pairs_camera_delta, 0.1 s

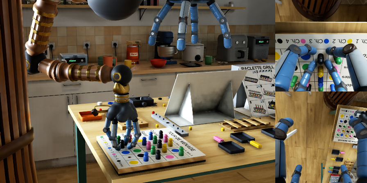R 148 -146 958, 0 97 22, 32 -21 92, 195, tips 0 -110 179, 109 0 179, 0 109 179, -109 0 179. L -63 211 1334, 0 97 23, -91 -10 41, 44, tips 0 32 178, 31 0 178, 0 -32 178, -27 0 178. Camera 551, 0 -97 -23

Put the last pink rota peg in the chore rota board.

R: position x=+0 y=+0 z=+0 rotation rx=+0.0 ry=-0.1 rz=+0.0 | L: position x=+0 y=-17 z=-3 grip=-6 thumb thumb_x=+0 thumb_y=-5 thumb_z=-1 index index_x=-6 index_y=+0 index_z=-2 middle middle_x=+0 middle_y=+7 middle_z=-2 ring ring_x=+6 ring_y=-1 ring_z=-2
